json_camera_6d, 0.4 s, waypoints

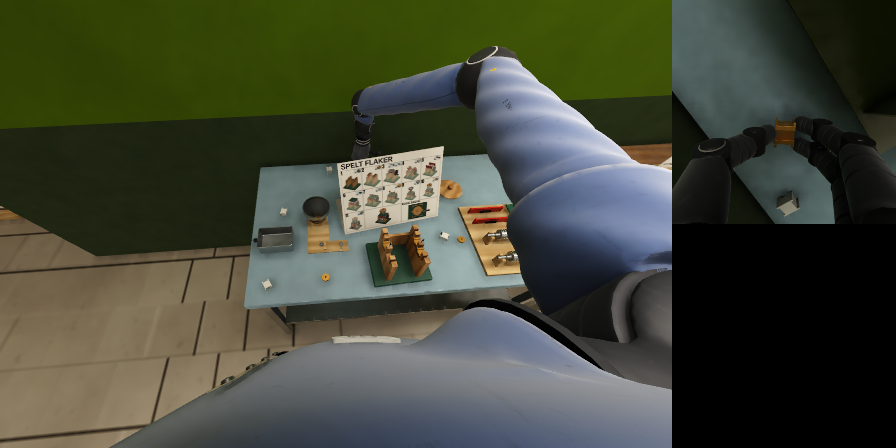R 110 -244 1179, 0 54 84, -45 75 -48, 20, tips 0 -21 177, 15 22 178, -15 22 178. Base. Camera 892, 0 -54 -84
{"arm": {"position": [0.110, -0.244, 1.179], "rotation": [0.891, 0.381, -0.248, -0.455, 0.749, -0.482], "gripper": 0.020, "thumb": [0.000, -0.021, 0.177], "index": [0.015, 0.022, 0.178], "middle": [-0.015, 0.022, 0.178]}, "base": [0.000, 0.000, 0.000]}

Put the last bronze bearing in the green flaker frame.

{"arm": {"position": [0.110, -0.326, 1.051], "rotation": [0.865, 0.422, -0.272, -0.502, 0.724, -0.472], "gripper": 0.006, "thumb": [0.000, -0.011, 0.173], "index": [0.015, 0.015, 0.175], "middle": [-0.015, 0.015, 0.175]}, "base": [0.000, 0.000, 0.000]}
